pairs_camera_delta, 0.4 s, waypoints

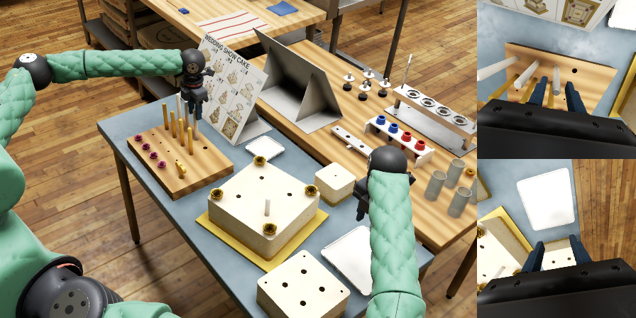R 337 166 1206, -1 74 67, 58 55 -60, 49. L -155 -164 1681, -1 75 66, 58 54 -60, 36. Base. Camera 1151, 1 -75 -66

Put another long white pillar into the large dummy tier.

R: position x=+0 y=+0 z=+0 rotation rx=+0.1 ry=+0.0 rz=+0.0 | L: position x=-1 y=+10 z=+8 rotation rx=+0.0 ry=+0.1 rz=-0.1 | base forward=+0 left=+0 turn_left=+0.0
